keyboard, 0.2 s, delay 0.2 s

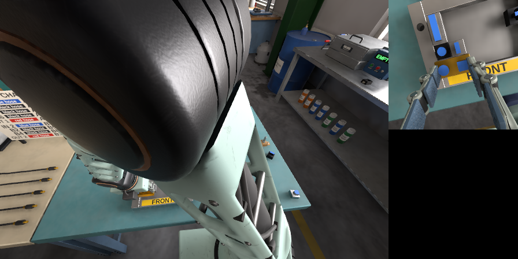R -197 599 251, -2 97 25, 99 -1 11, 48. Base. Camera 702, 0 72 69, 100 0 0

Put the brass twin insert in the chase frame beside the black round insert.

> f1 x11
